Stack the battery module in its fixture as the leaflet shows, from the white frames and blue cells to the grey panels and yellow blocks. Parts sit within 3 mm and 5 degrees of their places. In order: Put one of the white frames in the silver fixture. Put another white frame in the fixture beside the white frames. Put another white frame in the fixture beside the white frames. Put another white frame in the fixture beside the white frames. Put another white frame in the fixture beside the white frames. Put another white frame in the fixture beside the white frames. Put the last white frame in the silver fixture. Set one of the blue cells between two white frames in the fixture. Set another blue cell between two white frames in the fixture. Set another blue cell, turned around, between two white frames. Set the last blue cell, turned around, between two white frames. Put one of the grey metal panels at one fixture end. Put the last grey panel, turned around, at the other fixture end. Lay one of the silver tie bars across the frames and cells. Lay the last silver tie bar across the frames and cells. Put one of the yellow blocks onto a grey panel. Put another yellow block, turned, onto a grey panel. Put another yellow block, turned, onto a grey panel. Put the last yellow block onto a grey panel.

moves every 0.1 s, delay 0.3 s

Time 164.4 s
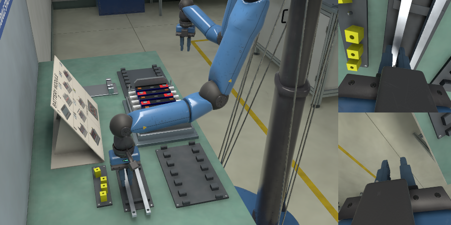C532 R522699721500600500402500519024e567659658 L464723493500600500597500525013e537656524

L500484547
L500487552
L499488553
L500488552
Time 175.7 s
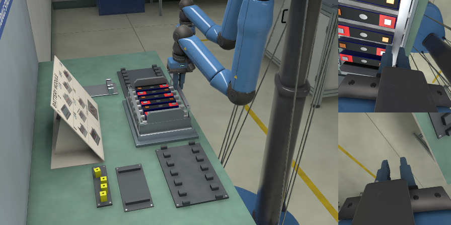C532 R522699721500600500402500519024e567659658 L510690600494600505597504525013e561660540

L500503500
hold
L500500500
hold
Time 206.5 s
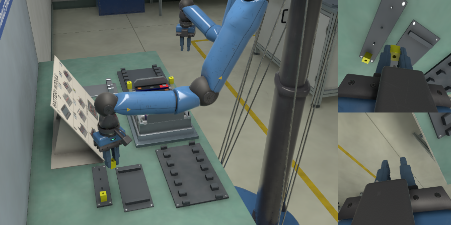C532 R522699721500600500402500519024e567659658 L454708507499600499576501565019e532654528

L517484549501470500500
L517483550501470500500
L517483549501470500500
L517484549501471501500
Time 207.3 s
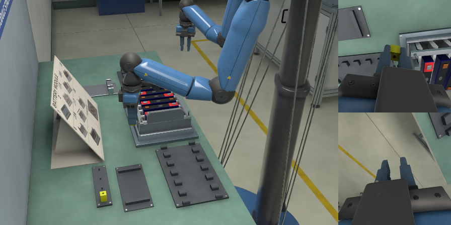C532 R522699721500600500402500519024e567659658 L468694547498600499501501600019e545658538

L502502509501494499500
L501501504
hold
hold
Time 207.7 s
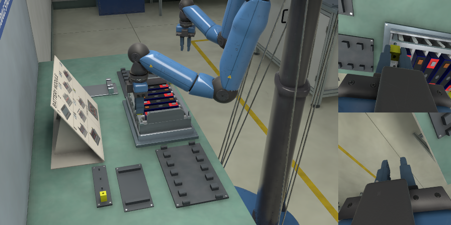C532 R522699721500600500402500519024e567659658 L472692558497600500477499597019e548659540

hold
L502506500499500499500
L504512501499500497500
L503512501
L501509500
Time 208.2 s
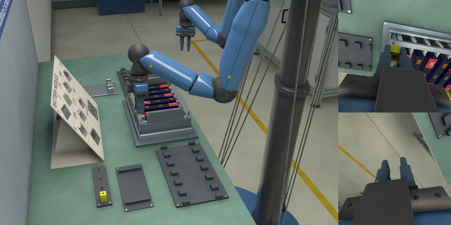C532 R522699721500600500402500519024e567659658 L472692559497600501476498597019e548659540

L501508499
L500507499
L500508500
L500511500
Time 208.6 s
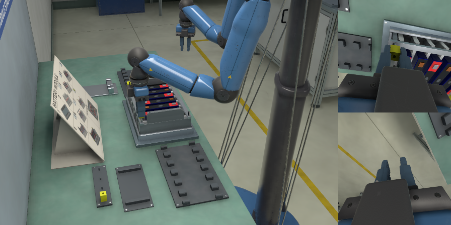C532 R522699721500600500402500519024e567659658 L474697559500600500476500597019e548659540

L500512500
L500510500
L500510500
L500511500
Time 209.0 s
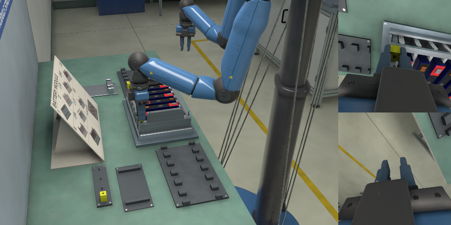C532 R522699721500600500402500519024e567659658 L474701559500600500475500597019e549659540

L500505499
L500499499
L500498500
L500498500
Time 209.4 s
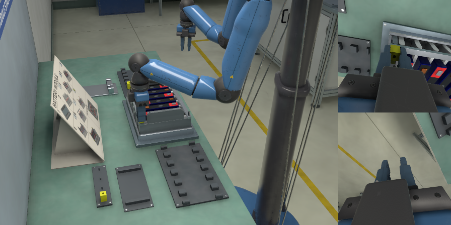C532 R523699721500600500402500519024e567659658 L474702559500600500475500597019e549659540

hold
hold
L500500500
hold
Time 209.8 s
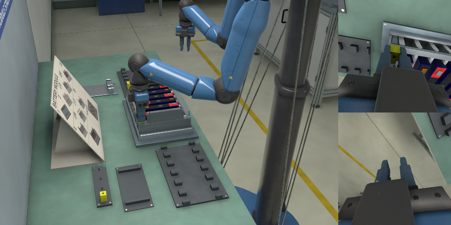C532 R522699721500600500402500519024e567659658 L473702559500600500475500597019e550659540

hold
hold
L501499500500500500512
hold
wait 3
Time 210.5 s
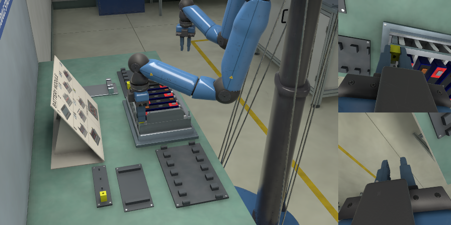C532 R522699721500600500402500519024e567659658 L473702559500600500475500597019e550659540

L500497500
L499494500
L499489500
L499484498
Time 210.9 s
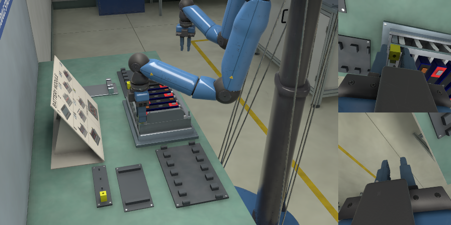C532 R522699721500600500402500519024e567659658 L474702559500600500475500597031e550659540

L496483487500500501500
L492487472500500502500
L488496461
L486505455500500499500
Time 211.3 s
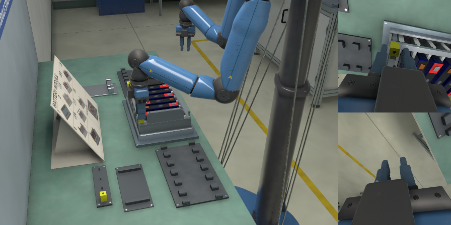C532 R522699721500600500402500519024e567659658 L473697559500600500475500597031e548659540

L485511453
L485512453499500499500
L485511453
L486510454
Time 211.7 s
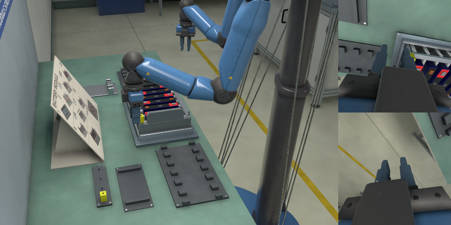C532 R522699721500600500402500519024e567659658 L468695543499600501475499597031e545659538

L486511454
L485511453
L485511453
L485511453
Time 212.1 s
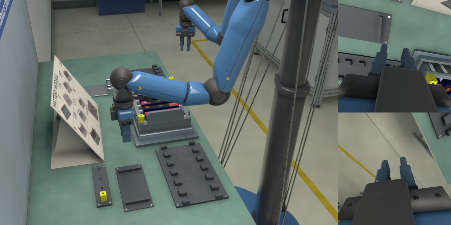C532 R522699721500600500402500519024e567659658 L461701520500600500475500597031e537656531

L485511453
L486510454
L486509456
L487509459
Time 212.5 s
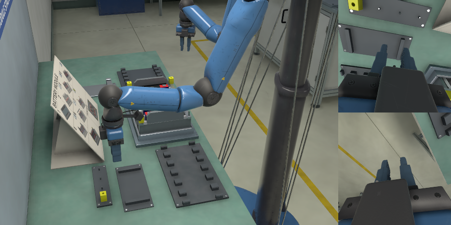C532 R522699721500600500402500519024e567659658 L455705502500600500475500597031e531653526

L491507470
L494504482
L497501491
L498500497500501500500
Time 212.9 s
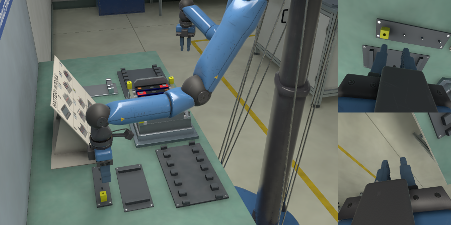C532 R522699721500600500402500519024e567659658 L448710480500600500475500597031e519645514

L500500499
hold
L500500500
hold
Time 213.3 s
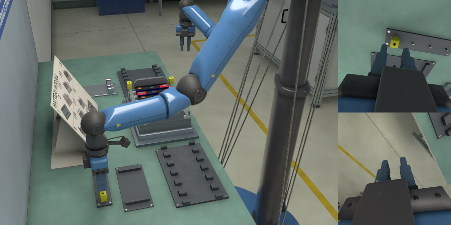C532 R522699721500600500402500519024e567659658 L447711477500600500476500597031e518644512

hold
L500504500500499500500
L501511501
L501519501500499500500
L500525500500498500500
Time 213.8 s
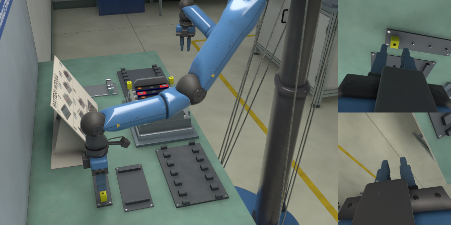C532 R522699721500600500402500519024e567659658 L447711477500600500476500597031e518644512

L500522500
L500516500
L500509500
hold
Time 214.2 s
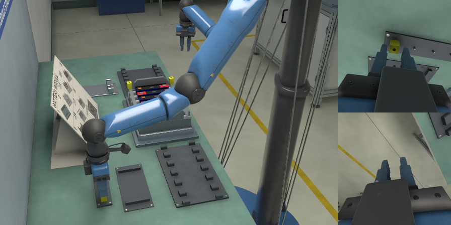C532 R522699721500600500402500519024e567659658 L447719477501600500474500597031e516643512

hold
hold
hold
L500500500500500500479
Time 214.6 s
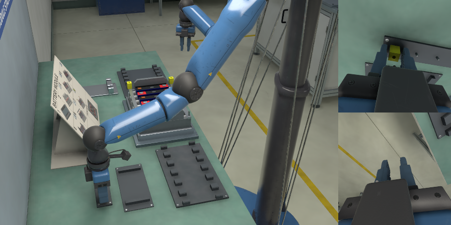C532 R522699721500600500402500519024e567659658 L447724477500600500474500596031e515642511

hold
hold
hold
hold
hold
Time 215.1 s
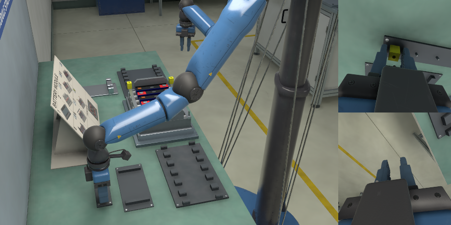C532 R522699721500600500402500519024e567659658 L447724477500600500474500596028e515642511

L500497500
L500491500
L503485504
L510479513
L519478524
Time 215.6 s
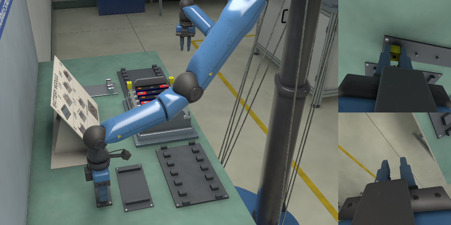C532 R522699721500600500402500519024e567659658 L447723477500600500474500596019e515642511

L526482534
L530486540500501500500
L531488541
L531490540
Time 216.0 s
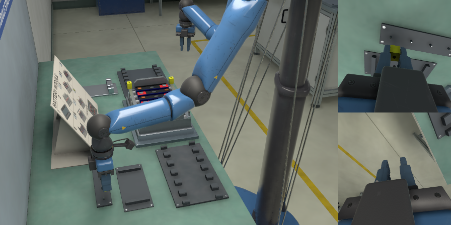C532 R522699721500600500402500519024e567659658 L452714484500600500474500596019e527651519

L531490540
L531489541
L530489541
L530489541
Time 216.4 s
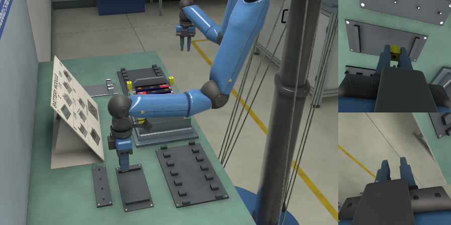C532 R522699721500600500402500519024e567659658 L466709502499600499474500597019e544658529

L531490540
L531490540
L531489540
L530489540
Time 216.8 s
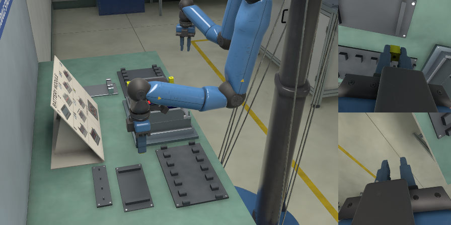C532 R522699721500600500402500519024e567659658 L478704517499600499474500597019e555660534

L530489540501501500500
L531489540
L531489540501500501500
L530489540501500501500
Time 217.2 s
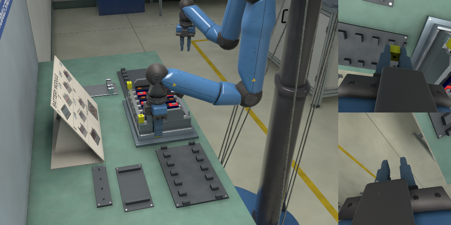C532 R522699721500600500402500519024e567659658 L491699535499600499474501597019e569661536

L530489540502500501500
L530490540502500501500
L529492538502501501500
L524496531502501500500
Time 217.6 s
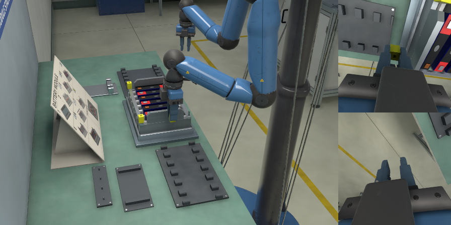C532 R522699721500600500402500519024e567659658 L507694554497600500475500597019e581659530

L514501519501500499500
L506504509500500498500
L502504504
hold
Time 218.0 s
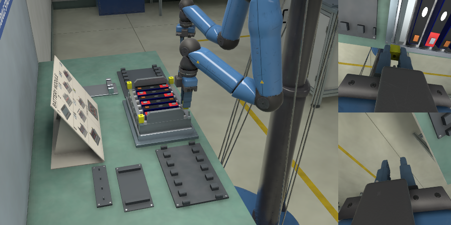C532 R522699721500600500402500519024e567659658 L517691568496600501476498597019e582658525

hold
hold
L502506501499500498500
L503512502
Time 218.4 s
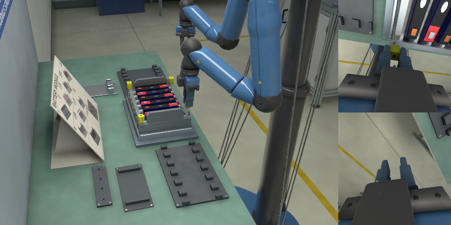C532 R522699721500600500402500519024e567659658 L519692570498600501476498597019e581658524

L502512502499500498500
L501509500
L500507500
L500507500
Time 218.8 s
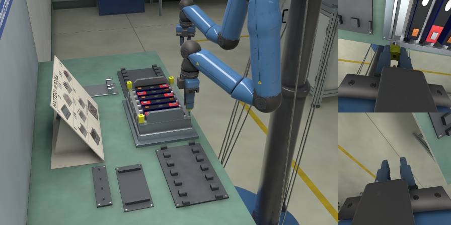C532 R522699721500600500402500519024e567659658 L520696571500600500476500597019e581658524

L500510500
L500512499
L500511499
L500511500
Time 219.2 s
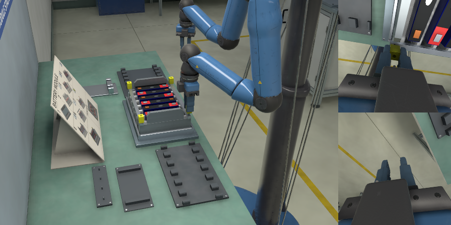C532 R522699721500600500402500519024e567659658 L520699571500600500476500597019e581658524

L500511500
L500512499
L499506499
L500500499
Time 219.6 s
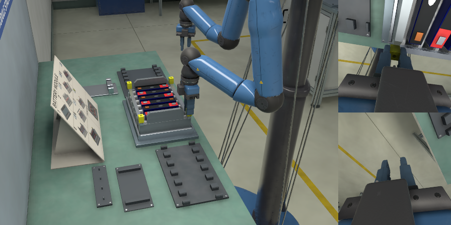C532 R523699721500600500402500519024e567659658 L520702571500600500476500597019e582658523

L500499499500500500500
hold
hold
L499499500500500500512
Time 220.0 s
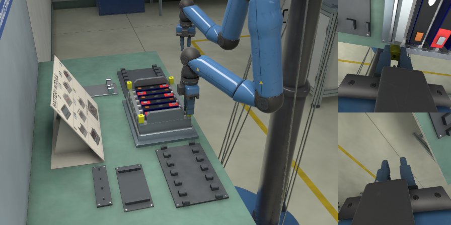C532 R522699721500600500402500519024e567659658 L520702571500600500476500597019e582658523

hold
hold
hold
hold
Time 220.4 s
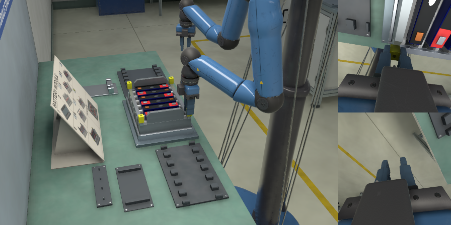C532 R522699721500600500402500519024e567659658 L520702571500600500476500597019e582658523

hold
L501499500
L501497500
L500493500
L500486500
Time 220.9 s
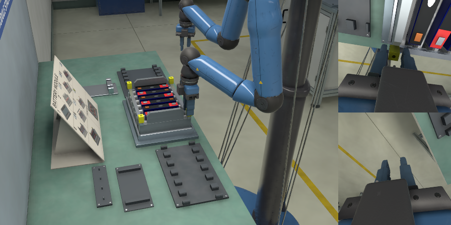C532 R522699721500600500402500519024e567659658 L520701571500600500476500597031e582658523

L500480498500499500500
L499479491501495501500
L498482482502490503500
L498491476501487502500
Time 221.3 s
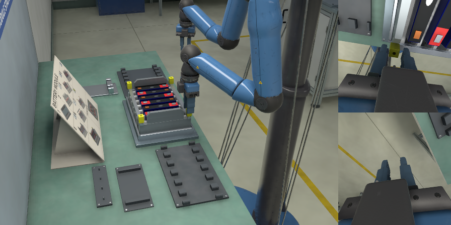C532 R522699721500600500402500519024e567659658 L520698571500600500476500597031e581658523

L498500472500485500500
L497503471499484499500
L497503470499484498500
L497503471499484498500
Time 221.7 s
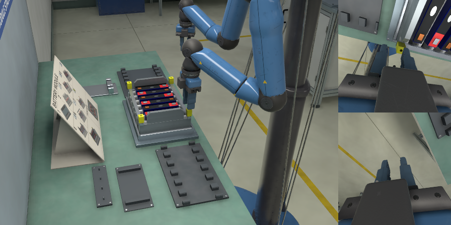C532 R522699721500600500402500519024e567659658 L519691564497600502463497593031e586657524

L497503471499485499500
L497503473499486500500
L498502476499487500500
L499502482499491500500
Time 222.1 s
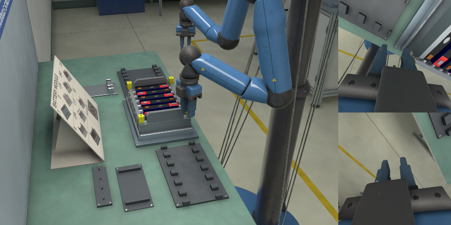C532 R522699721500600500402500519024e567659658 L518692551500600501441499581031e591656528

L499501489499494500500
L499500495
hold
hold
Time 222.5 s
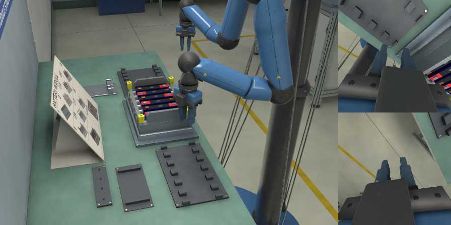C532 R522699721500600500402500519024e567659658 L517693540500600500427499568031e593656534

hold
hold
hold
hold
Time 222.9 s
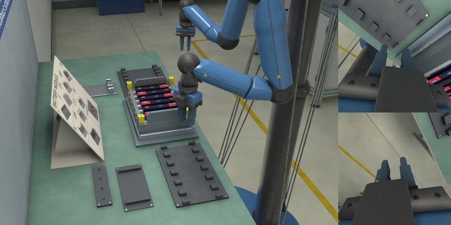C532 R522699721500600500402500519024e567659658 L516693539500600500426500567031e593656534

hold
hold
hold
hold
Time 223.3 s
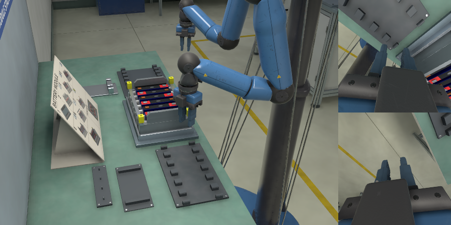C532 R522699721500600500402500519024e567659658 L516693539500600500426500567031e593656534

hold
hold
hold
hold
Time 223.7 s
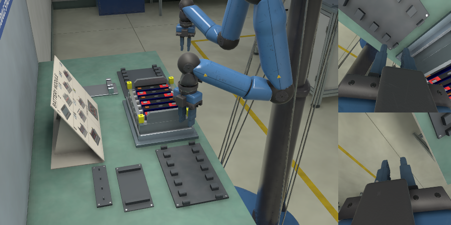C532 R522699721500600500402500519024e567659658 L516693539500600500426500567031e593656534

done
